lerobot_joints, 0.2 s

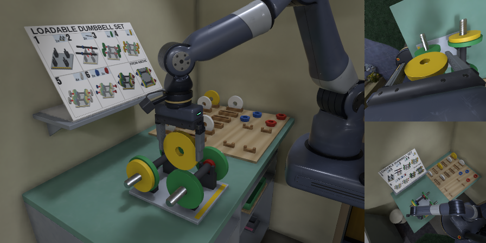R joints -53 41 71 0 69 -37, 362 402 214, 0 0 -100, 100 0 0, 101. Torso joints 550. Base. Camera 29 863 517, 53 -76 -37, -83 -56 -3
{"j1.pos": -52.8, "j2.pos": 40.6, "j3.pos": 71.2, "j4.pos": 0.1, "j5.pos": 68.8, "j6.pos": -37.1, "grip.pos": 92, "t1.pos": 550.5, "forward.pos": 0.0, "left.pos": 0.0, "turn_left.pos": 0.0}

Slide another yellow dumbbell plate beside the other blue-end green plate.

{"j1.pos": -55.0, "j2.pos": 45.9, "j3.pos": 64.2, "j4.pos": 0.3, "j5.pos": 70.3, "j6.pos": -34.9, "grip.pos": 84, "t1.pos": 550.7, "forward.pos": 0.0, "left.pos": 0.1, "turn_left.pos": 0.0}
